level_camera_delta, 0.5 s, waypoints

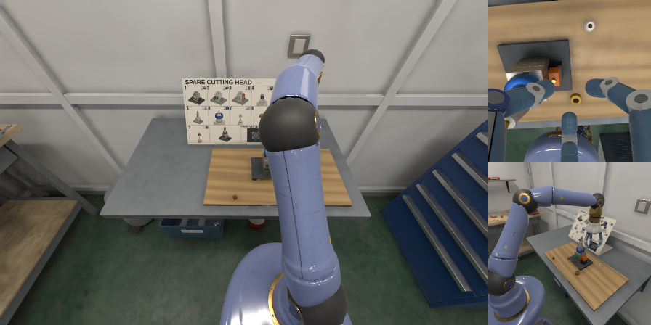R 182 462 543, 0 100 -1, 82 0 -57, 38, tips 0 -26 146, 23 14 147, -24 13 147. Base. Camera 647, 0 75 66, 100 0 0

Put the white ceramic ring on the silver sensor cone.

R534587540501439500494t500502500i496498500m504498499 B500500500
